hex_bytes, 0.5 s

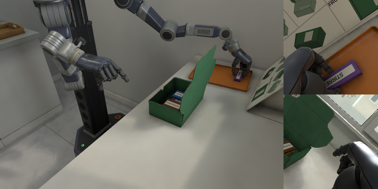R -118 371 606, 41 91 -12, 87 -42 -26, 72, tips 15 -12 123, 15 106 123, 6 44 74, -10 40 66, -22 39 60. L 509 546 946, 0 100 0, -86 0 51, 19, tips 15 -22 125, 15 -68 126, 6 -44 74, -10 -40 66, -22 -39 59. Base. Camera 565, -2 57 82, 100 4 0

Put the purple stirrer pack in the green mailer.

80080080080080080040B800800800800800800800800800800800800800800800800800800800800800FD68137487C48228BD7BF8018017D58018037D88088037E5800800800
